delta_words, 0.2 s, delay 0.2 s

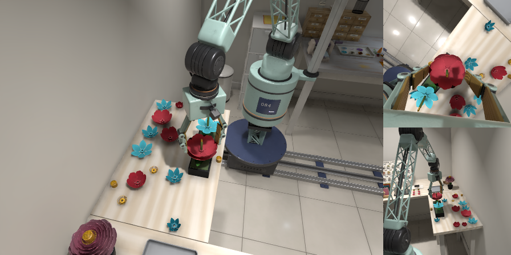R 36 635 559, 0 100 0, -95 0 -30, 122. Base. Camera 788, 0 70 71, 100 0 0

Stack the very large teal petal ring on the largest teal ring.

R right 1 up 5 tipaway 0 close 1
